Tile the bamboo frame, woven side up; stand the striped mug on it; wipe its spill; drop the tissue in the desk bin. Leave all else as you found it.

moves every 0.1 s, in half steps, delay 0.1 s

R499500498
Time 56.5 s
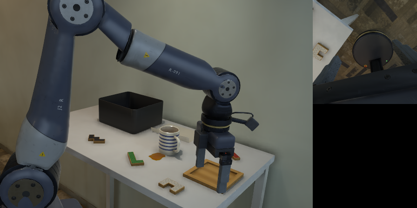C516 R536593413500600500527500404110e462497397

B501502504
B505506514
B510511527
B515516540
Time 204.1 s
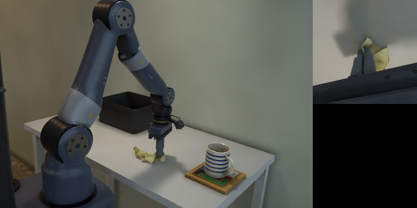C516 R509627508501600500458500409002e470502471

hold
hold
hold
hold
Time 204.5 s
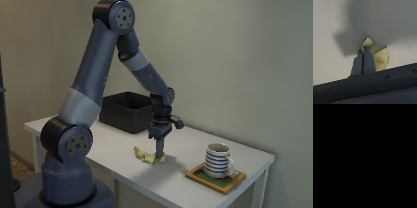C516 R509627508501600500458500409002e470502471

hold
hold
hold
hold
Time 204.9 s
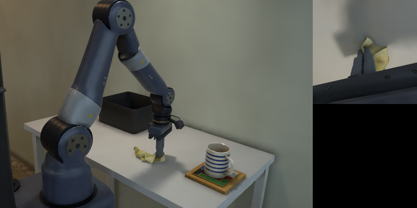C516 R509627508501600500458500409002e470502471

R501500497
R504500498
R506502498
R507502497
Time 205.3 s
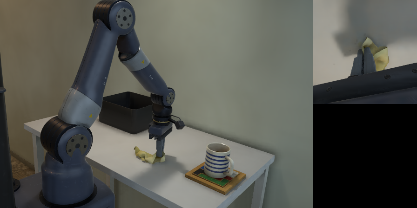C516 R509627508501600500458500409002e470502471

R507502497
R508502499
R506502498
R506502498
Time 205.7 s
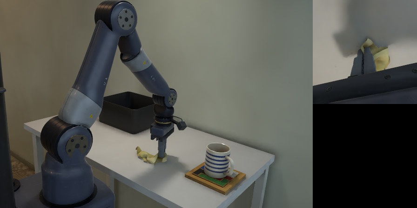C516 R511627507501600500458500409002e471503471

R506502498
R507502497
R508502499
R508502499
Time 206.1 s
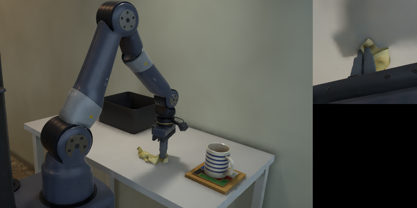C516 R512628507501600500458500409002e472504471

R507502501
R507500501
R507500501
R507500501
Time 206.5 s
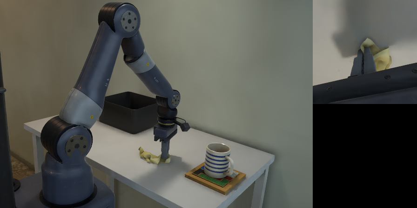C516 R514628507501600500458500409002e473504472

R505500502
R505500502
R506500504
R506500504
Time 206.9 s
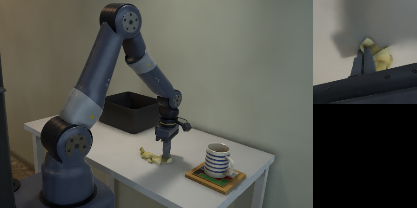C516 R515629508501600500458500409002e474505472

R506500504
R506498504
R506498504
R506498504
